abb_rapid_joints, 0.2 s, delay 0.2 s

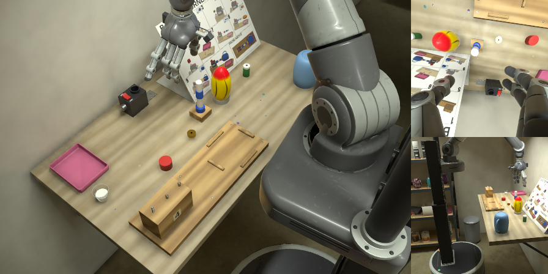R joints 33 43 13 98 -22 41 -113, 611 -233 227, 10 0 -100, 5 100 0, 106, tips 0 -67 176, 30 62 178, 0 62 178, -30 124 157. Torso joints 985. Base. Camera 2 567 1056, 36 -53 -77, -85 -52 -3
MoveAbsJ [33.3,43.3,12.6,97.5,-21.9,40.8,-113.0], vmax, fine, tool0;
g_MoveTo 106.0;
Set_thumb [0.0,-67.1,176.2];
Set_index [30.3,62.2,178.0];
Set_middle [0.0,62.2,178.0];
Set_ring [-30.3,123.7,156.9];
Set_torso [984.9];
Set_base [0.0,0.0,0.0];

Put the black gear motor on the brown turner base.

MoveAbsJ [25.1,49.6,11.6,85.3,-23.1,44.2,-107.0], vmax, fine, tool0;
g_MoveTo 105.1;
Set_thumb [0.0,-65.1,176.2];
Set_index [30.3,63.7,178.1];
Set_middle [0.0,63.7,178.0];
Set_ring [-30.3,124.8,157.2];
Set_base [0.1,0.0,0.0];
